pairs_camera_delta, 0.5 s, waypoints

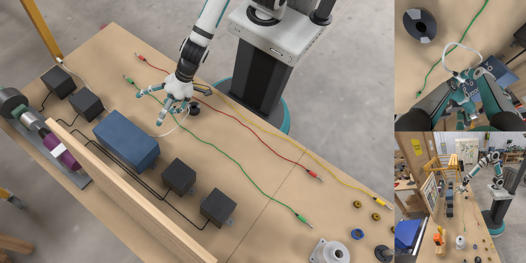R -96 -83 1086, -35 61 71, -79 22 -57, 139, tips 0 28 100, 12 -3 145, 52 72 143, -68 94 130, -12 -3 144. Base. Camera 1008, 1 -48 -88

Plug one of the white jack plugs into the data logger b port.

position x=-10 y=+2 z=+8 rotation rx=+0.1 ry=-1.4 rz=-2.6 grip=-1 thumb thumb_x=+0 thumb_y=+0 thumb_z=-1 index index_x=-8 index_y=+1 index_z=-4 middle middle_x=+0 middle_y=+0 middle_z=+0 ring ring_x=-1 ring_y=+1 ring_z=-1 little little_x=+8 little_y=+1 little_z=-4 | base forward=+0 left=+0 turn_left=+0.0
